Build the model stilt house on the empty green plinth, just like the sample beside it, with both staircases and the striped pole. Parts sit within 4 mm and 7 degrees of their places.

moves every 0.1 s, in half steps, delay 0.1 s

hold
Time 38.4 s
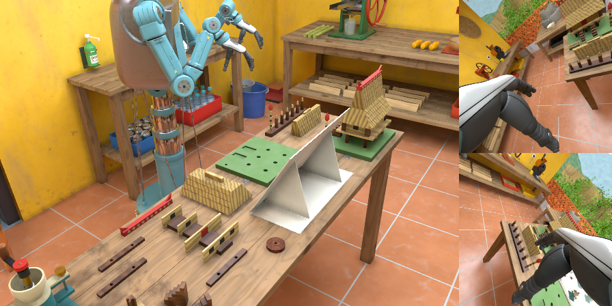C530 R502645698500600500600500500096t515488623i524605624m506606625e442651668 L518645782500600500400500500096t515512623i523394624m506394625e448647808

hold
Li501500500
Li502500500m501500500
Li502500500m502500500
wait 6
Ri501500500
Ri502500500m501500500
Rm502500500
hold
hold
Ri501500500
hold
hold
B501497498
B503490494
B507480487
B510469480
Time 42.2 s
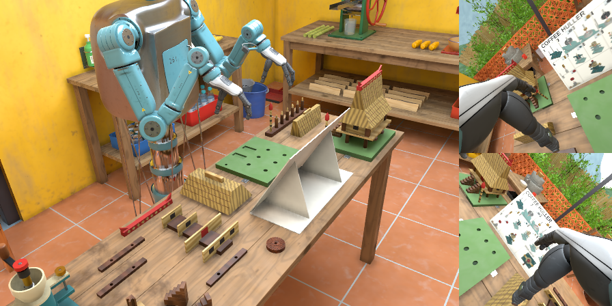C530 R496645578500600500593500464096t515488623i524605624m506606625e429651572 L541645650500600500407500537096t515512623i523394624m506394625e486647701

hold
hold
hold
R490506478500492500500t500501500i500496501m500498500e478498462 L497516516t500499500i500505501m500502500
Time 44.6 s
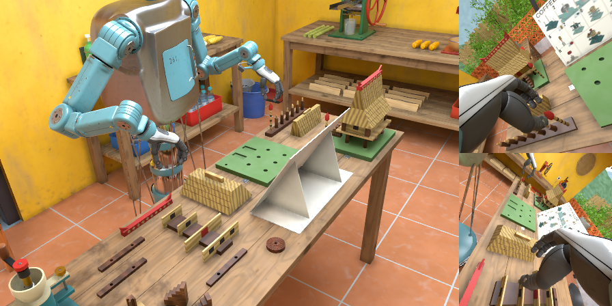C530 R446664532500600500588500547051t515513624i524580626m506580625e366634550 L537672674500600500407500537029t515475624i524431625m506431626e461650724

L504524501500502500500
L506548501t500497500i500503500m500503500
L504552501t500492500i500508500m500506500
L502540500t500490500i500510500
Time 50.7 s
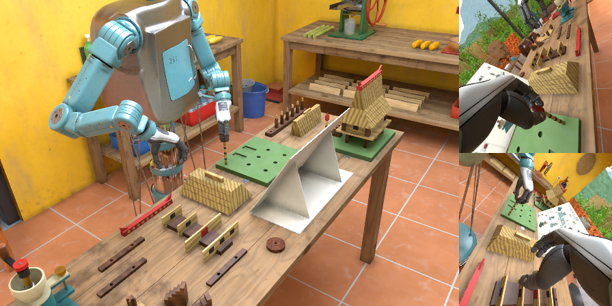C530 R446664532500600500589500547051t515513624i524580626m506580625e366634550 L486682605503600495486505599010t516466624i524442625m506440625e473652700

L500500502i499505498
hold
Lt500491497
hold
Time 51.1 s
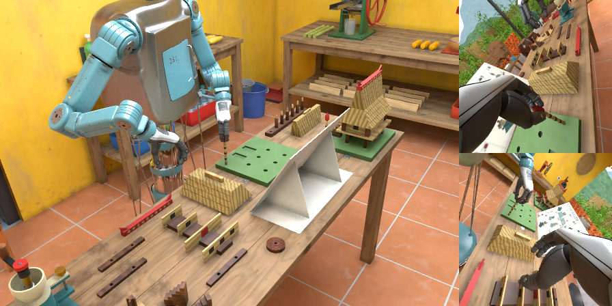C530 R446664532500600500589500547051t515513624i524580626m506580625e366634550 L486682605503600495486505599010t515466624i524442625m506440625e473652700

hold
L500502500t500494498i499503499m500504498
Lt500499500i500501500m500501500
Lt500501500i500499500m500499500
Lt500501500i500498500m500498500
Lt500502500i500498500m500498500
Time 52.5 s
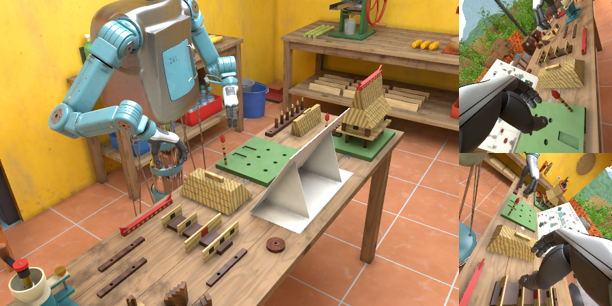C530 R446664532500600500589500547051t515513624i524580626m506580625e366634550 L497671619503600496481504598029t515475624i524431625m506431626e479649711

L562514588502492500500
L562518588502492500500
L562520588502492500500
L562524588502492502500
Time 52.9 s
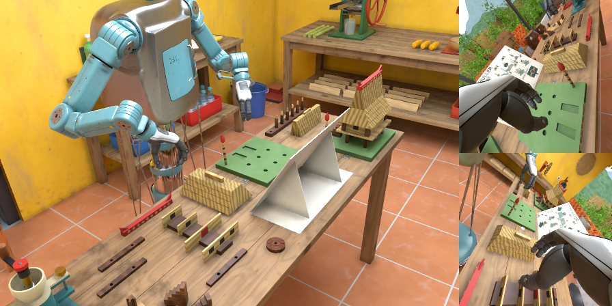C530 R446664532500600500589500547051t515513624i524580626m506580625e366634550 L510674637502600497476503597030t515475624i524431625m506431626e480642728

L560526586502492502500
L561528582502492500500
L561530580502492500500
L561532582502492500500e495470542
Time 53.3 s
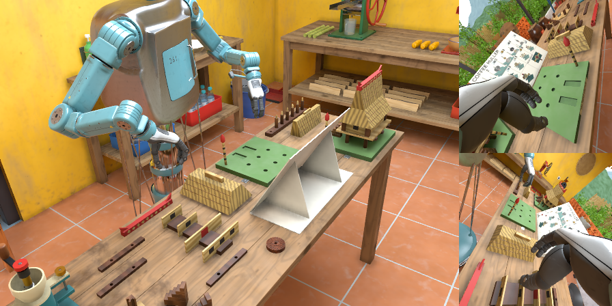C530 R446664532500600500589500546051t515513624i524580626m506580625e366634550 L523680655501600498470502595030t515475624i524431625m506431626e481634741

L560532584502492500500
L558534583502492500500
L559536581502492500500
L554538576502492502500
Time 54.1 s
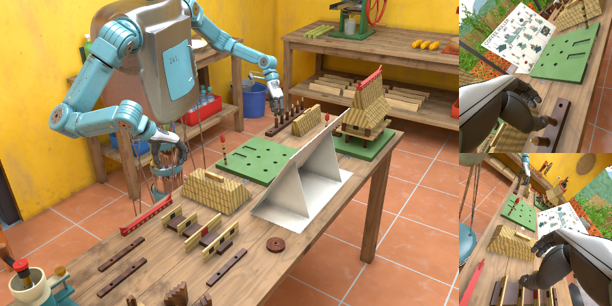C530 R446664532500600500589500547051t515513624i524580626m506580625e366634550 L543693683500600500462500593030t515475624i524431625m506431626e481627748

L505502507
hold
hold
hold
L501526496
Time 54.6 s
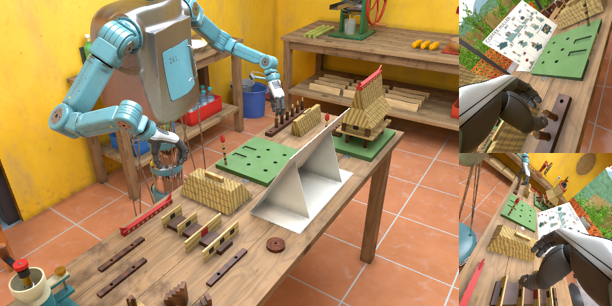C530 R446664532500600500589500547051t515513624i524580626m506580625e366634550 L544693684500600500462500592030t515475624i524431625m506431626e481627748

L501552494t500498500i500502500m500503500
L501558496t500492500i500508500m500509500
L502544500t500489500i500511500m500511500
L500526502t501498500i499501500m500501499
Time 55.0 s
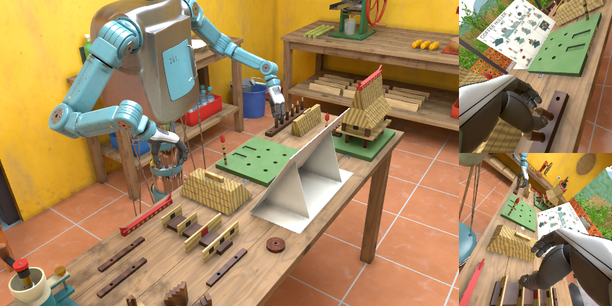C530 R446664532500600500589500547051t515513624i524580626m506580625e366634550 L544702684499600500462500592020t515471624i524435625m506436626e481632743

L500510500t501493498i499502499m500503498
Lt500497500i500504500m500503500
Lt500498501i500504501m500504501
Lt500504501i500501501m500498501
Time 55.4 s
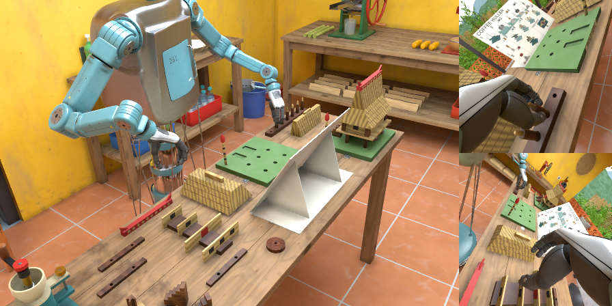C530 R446664532500600500589500547051t515513624i524580626m506580625e366634550 L544705684500600500462500592010t515466624i524440625m506441625e481632743

Lt500497499i499500499m500500499
Lt501490497i499502498m500503498
Lt501485495i499507497m500508497
Lt501489497i499507498m500507498
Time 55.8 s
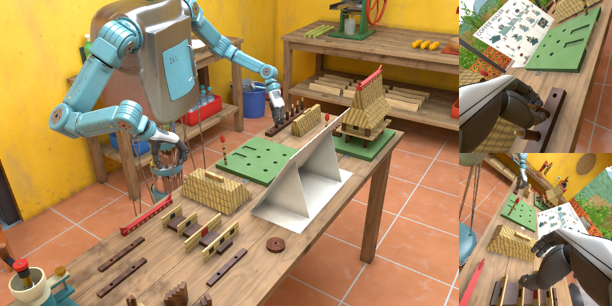C530 R446664532500600500589500547051t515513624i524580626m506580625e366634550 L544705684500600500462500592009t515464624i523440625m506441625e481632743

L500484498
L501456496
L497446473t501489497
L485458432
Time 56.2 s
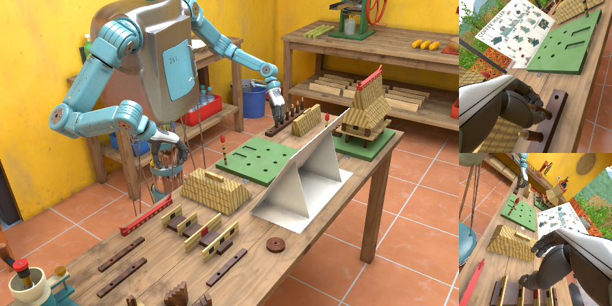C530 R446664532500600500589500547051t515513624i524580626m506580625e366634550 L544699683500600500462500592008t515465624i523442625m506442625e482630745

L479476403t501488496
L476488392m500506497
L475494388
L475496386
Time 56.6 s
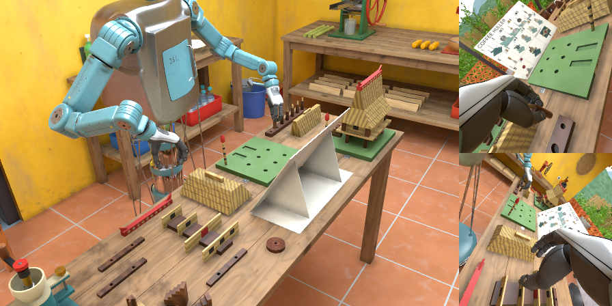C530 R446664532500600500589500546051t515513624i524580626m506580625e366634550 L540694663500600500462500592008t516464624i523441625m506442625e484636735

L478496384
L480498385
L480498385
L479496387
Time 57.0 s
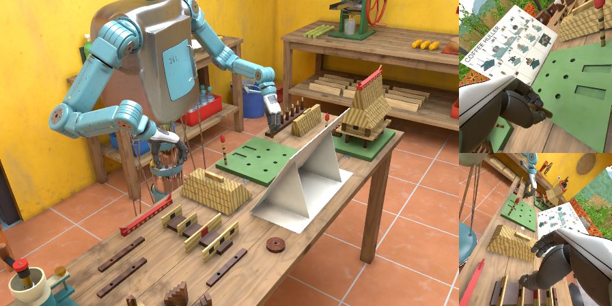C530 R446664532500600500589500547051t515513624i524580626m506580625e366634550 L535694639500600500462500592008t516464624i523441625m507442625e486643718

L479498389e499522404
L479500391e497516404
L477498388
L477494386
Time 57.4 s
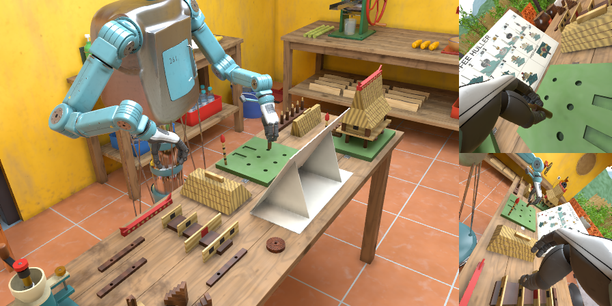C530 R446664532500600500589500547051t515513624i524580626m506580625e366634550 L530694616499600500462500592008t516464624i523441625m507442625e487646698

L478500393
L479510403
L484522428498500498500
L490532462
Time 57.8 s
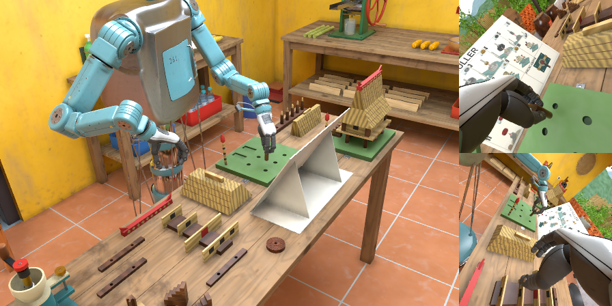C530 R446664532500600500589500547051t515513624i524580626m506580625e366634550 L526695594499600500462500592008t516464624i523441625m507442625e486644680

L496530489
hold
L500504502
hold
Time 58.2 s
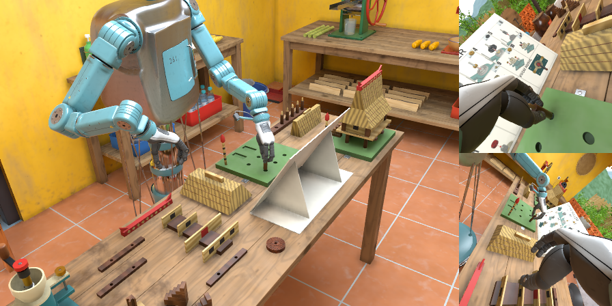C530 R446664532500600500589500547051t515513624i524580626m506580625e366634550 L525699591500600499462501592008t516464624i523441625m507442625e485644678

hold
L500500500
L500500500498500498500
L498502500499500496500
L498506500499500496500
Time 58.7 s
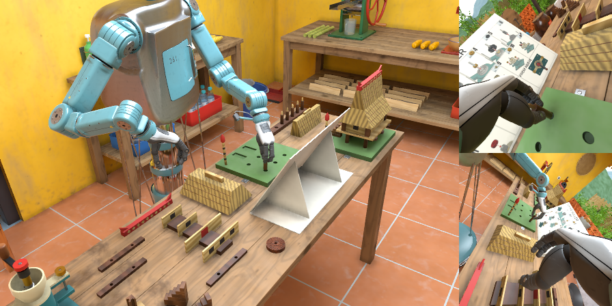C530 R446664532500600500589500546051t515513624i524580626m506580625e366634550 L525699591501600499462502592008t516464624i523441625m507442625e484645679

L500508500
L500510500
L500510500
L500512500
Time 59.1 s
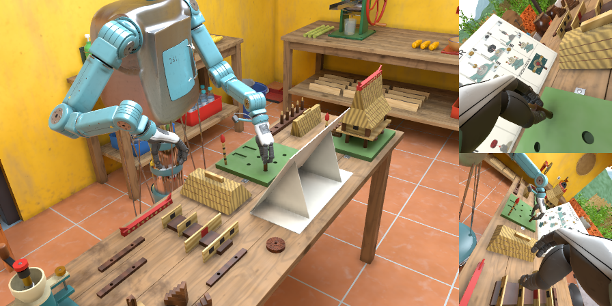C530 R446664532500600500589500547051t515513624i524580626m506580625e366634550 L525701591503600499462502592008t516464624i523441625m507442625e484645679

L500512502
L500510502
L500510500
L500510500t500488496i500505499m499507497
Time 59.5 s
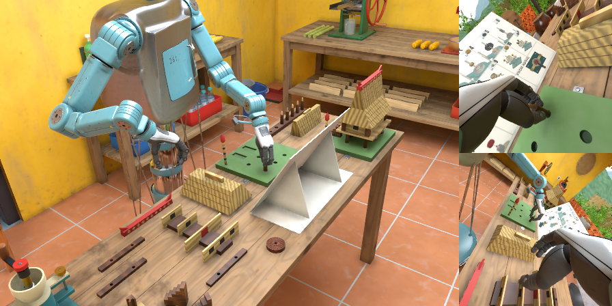C530 R446664532500600500589500547051t515513624i524580626m506580625e366634550 L525703592503600498462503592008t516464624i523441625m507442625e484645678

L500508500
L500506502
L500500500
hold
hold
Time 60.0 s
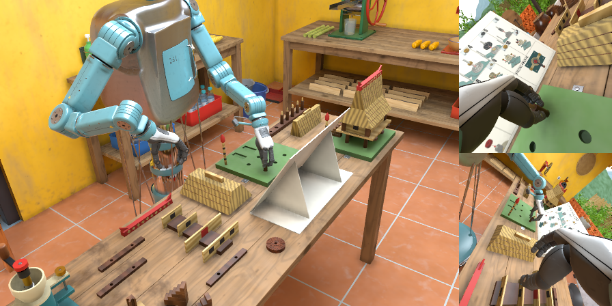C530 R446664532500600500589500547051t515513624i524580626m506580625e366634550 L525704591503600498462503592007t515464624i524442625m506442625e484645678

hold
hold
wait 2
Lt500495498i499502499m500503498
L500502502t500501500i500499500m500499500
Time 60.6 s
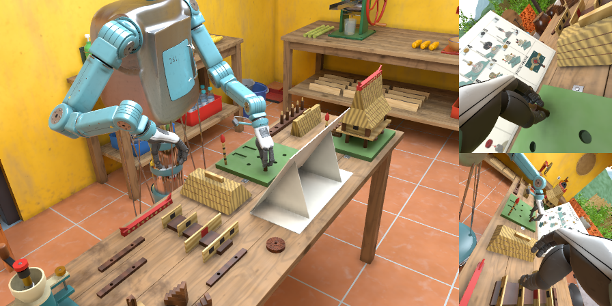C530 R446664532500600500589500547051t515513624i524580626m506580625e366634550 L525704591503600498462503592007t515464624i524442625m506442625e484645678

hold
L500502500t500501500i500498500m500498500
Lt500502500i500498500m500498500
L500496500t500503500i500497500m500497500
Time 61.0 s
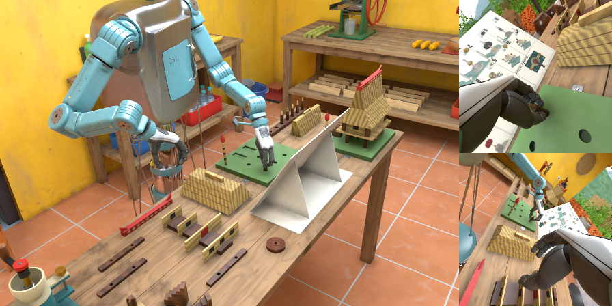C530 R446664532500600500589500547051t515513624i524580626m506580625e366634550 L525704592503600499462502592011t515466624i524440625m506440625e484645678

L500468500t500508500i500492500m500492500
L503440505m500493500
L509426528
L515430555i499498500
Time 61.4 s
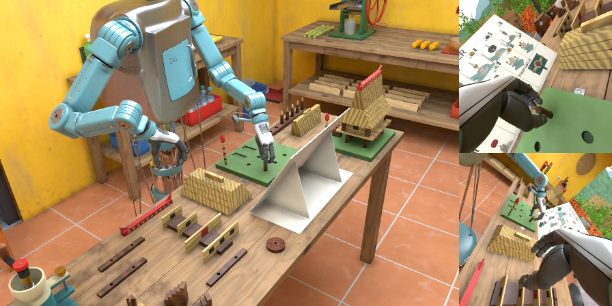C530 R446664532500600500589500547051t515513624i524580626m506580625e366634550 L525696592503600498462503592026t515473624i524433625m506432625e485645682

L522452583e525500579
L527474602502500502500m501500500
L529486611
L527488610
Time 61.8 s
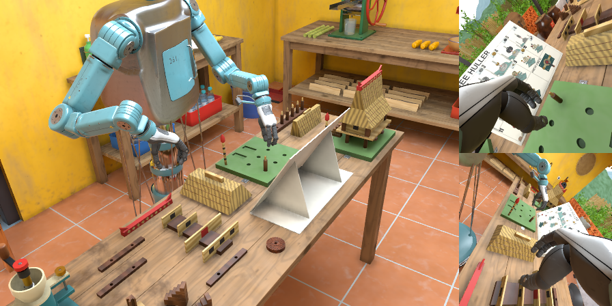C530 R446664532500600500589500547051t515513624i524580626m506580625e366634550 L530687610503600499462502592028t515474624i524431625m506432625e489645700

L527492614
L526496616502500502500
L527500614
L529504613
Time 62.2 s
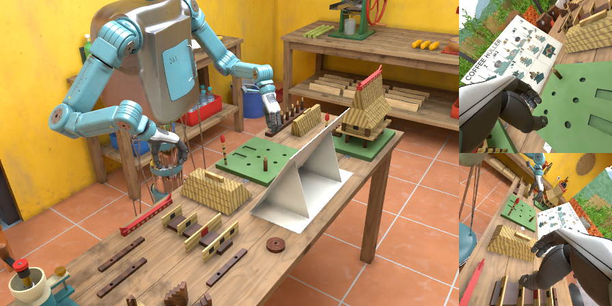C530 R446664532500600500589500547051t515513624i524580626m506580625e366634550 L536685634502600499462502592028t515474624i523431625m507432625e488641720

L529508613502500502500
L527510610
L527514610
L530516609
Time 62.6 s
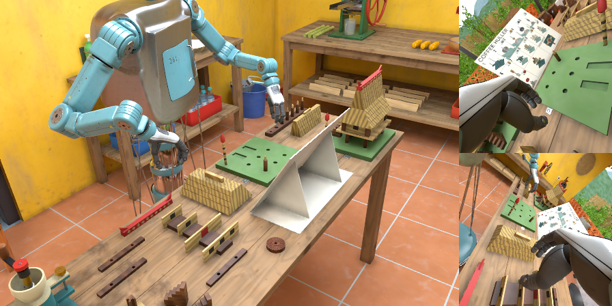C530 R446664532500600500589500547051t515513624i524580626m506580625e366634550 L542687657501600500462501592028t515474624i523431625m507432625e486634736

L530518609
L528518608502498502500
L526518604
L524516594
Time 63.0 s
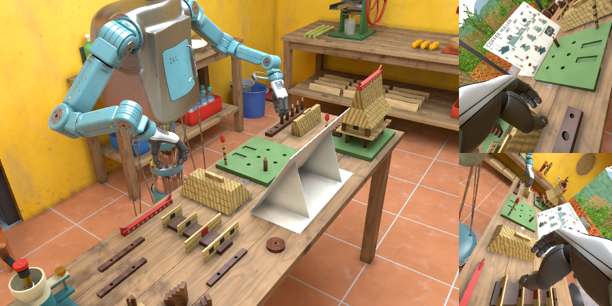C530 R446664532500600500589500547051t515513624i524580626m506580625e366634550 L548691680500600500461500592028t515474624i523431625m507432625e484627746

L518514572
L512508549
L506506523
hold
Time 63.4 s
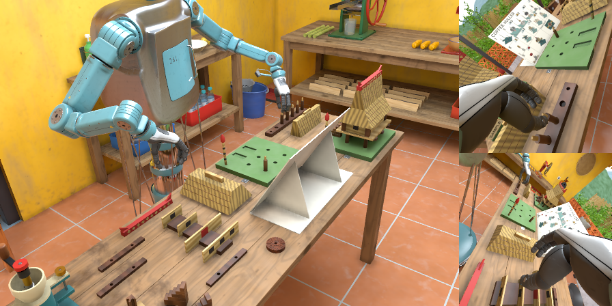C530 R446664532500600500589500547051t515513624i524580626m506580625e366634550 L551693694500600500461500592028t515474624i523431625m507432625e484625748

L500500500
hold
hold
L498526498
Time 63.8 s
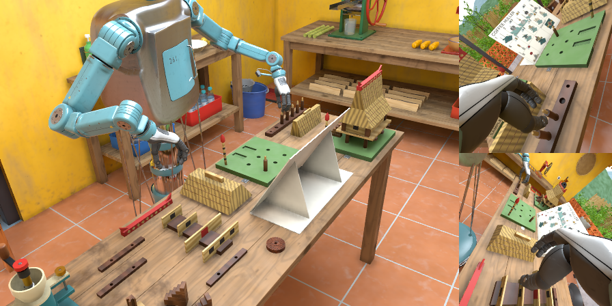C530 R446664532500600500589500547051t515513624i524580626m506580625e366634550 L551693694500600500461500592028t515474624i523431625m507432625e484625748

L499550494500502502500t500498500i500503500m500502500
L501556494t500493500i500508500m500508500
L501544496t500496500i500504500m500503500
L500526498t500496499i500502499m499502499
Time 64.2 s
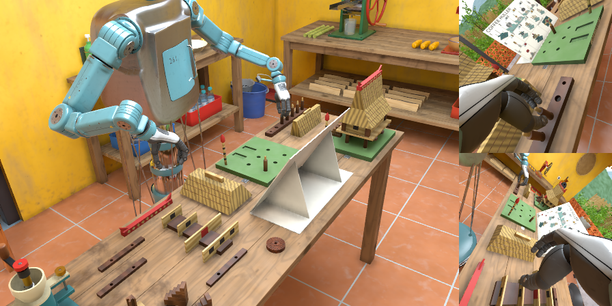C530 R446664532500600500589500547051t515513624i524580626m506580625e366634550 L551702693499600500462500592019t515471624i524436626m507436625e484630743

L500510500t500500501i500502500m500502500
Lt500498500i500504500m500504500
Lt500497501m500504501
Lt500495500i500504500m500504500
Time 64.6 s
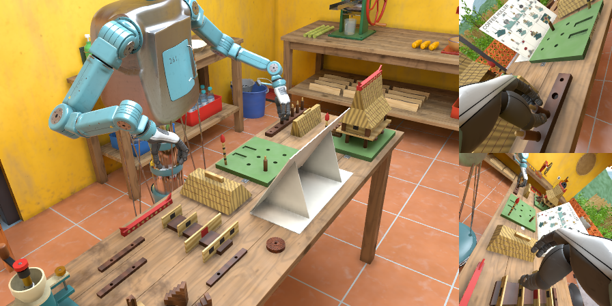C530 R446664532500600500589500547051t515513624i524580626m506580625e366634550 L551704693499600500462500592014t515469624i524439625m507439625e484631742

Lt500499500i501500500m499500500
Lt500495498i500502499m500502499
Lt501490497i499504499m500504498
Lt501488496i499506498m500506497
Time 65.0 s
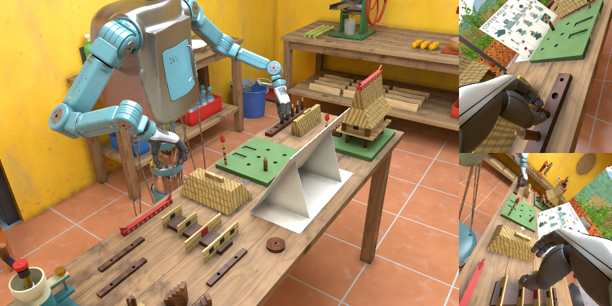C530 R446664532500600500589500547051t515513624i524580626m506580625e366634550 L551704693499600500462500592010t515466624i524441625m506440625e484631742

L498486498i499506498
L497458495i499507498m500506498
L488448476
L473458445
